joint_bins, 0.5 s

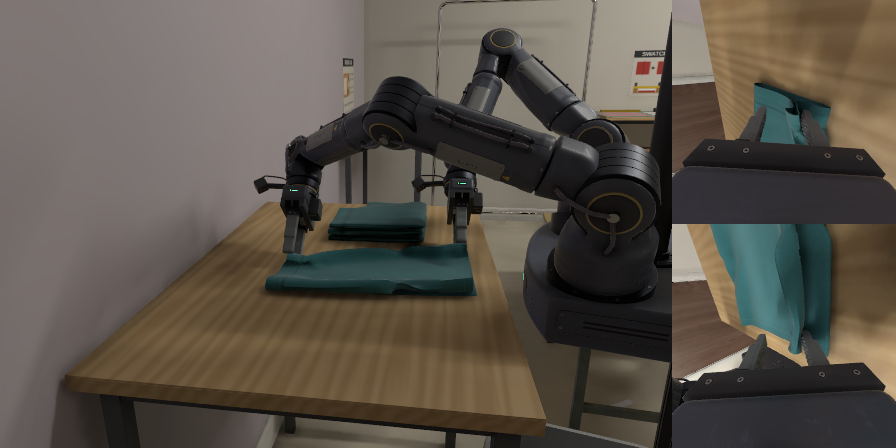R joints 15 46 37 127 4 18 -2, 303 44 38, -17 70 -69, 16 -68 -72, 50. L joints -3 72 25 52 -75 103 49, 593 206 38, -16 66 -73, 17 -71 -68, 50. Torso joints 430. Base. Camera 146 1020 381, 38 -88 -30, -92 -39 -2

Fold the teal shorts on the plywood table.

125 126 129 128 130 128 131 116 129 125 128 131 129 128 128 116 128 128 128 128
